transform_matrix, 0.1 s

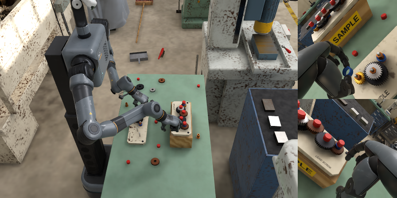R 510 -222 163, 0 0 -100, 99 12 0, 43, tips 17 6 120, 27 87 121, 6 44 75, -13 40 67. L 311 8 77, 0 1 -100, -98 21 0, 8, tips 17 -29 107, 25 -62 108, 6 -45 64, -13 -42 57. Base. Camera 528 -1193 1358, -10 71 -70, 99 9 -5
right matrix: -0.120 0.993 -0.001 0.510 0.993 0.120 -0.002 -0.222 -0.002 -0.001 -1.000 0.163; gripper: 0.043; thumb: 0.017 0.006 0.120; index: 0.027 0.087 0.121; middle: 0.006 0.044 0.075; ring: -0.013 0.040 0.067
left matrix: -0.208 -0.978 0.002 0.311 -0.978 0.208 0.005 0.008 -0.006 -0.001 -1.000 0.077; gripper: 0.008; thumb: 0.017 -0.029 0.107; index: 0.025 -0.062 0.108; middle: 0.006 -0.045 0.064; ring: -0.013 -0.042 0.057
base: 0.000 0.000 0.000

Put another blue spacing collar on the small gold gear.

right matrix: -0.120 0.993 -0.003 0.510 0.993 0.120 -0.002 -0.221 -0.002 -0.003 -1.000 0.163; thumb: 0.016 0.007 0.120; index: 0.027 0.086 0.121; ring: -0.013 0.040 0.066
left matrix: -0.210 -0.978 0.001 0.308 -0.978 0.210 0.003 0.005 -0.003 0.000 -1.000 0.066; gripper: 0.000; thumb: 0.018 -0.034 0.106; index: 0.025 -0.055 0.105; ring: -0.013 -0.041 0.057
